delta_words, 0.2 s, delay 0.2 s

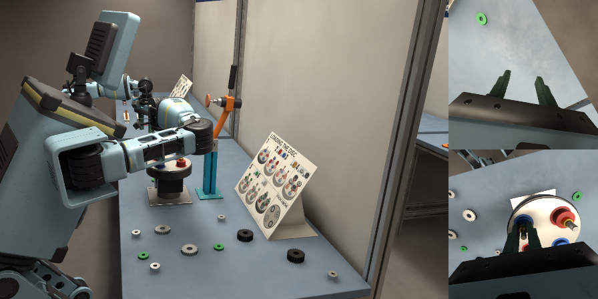R -219 536 1422, 0 100 0, -27 0 96, 17. L -341 526 1795, 0 100 0, -79 0 61, 52. Base. Camera 719, 2 32 95, 100 -6 0

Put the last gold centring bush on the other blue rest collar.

R down 5 close 17 L right 0 B500500500
